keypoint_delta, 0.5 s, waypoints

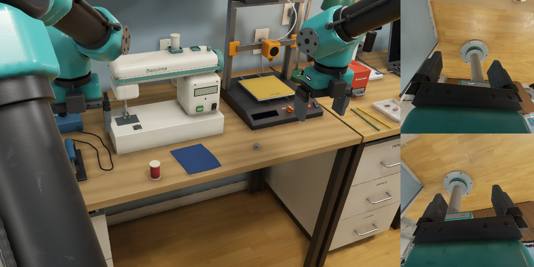R 289 424 739, 0 100 0, 96 0 29, 92. L -229 416 634, 0 100 0, 96 0 29, 94. Camera 699, 2 56 83, 100 -3 0

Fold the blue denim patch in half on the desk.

R415557552555500475444500522 L500500500
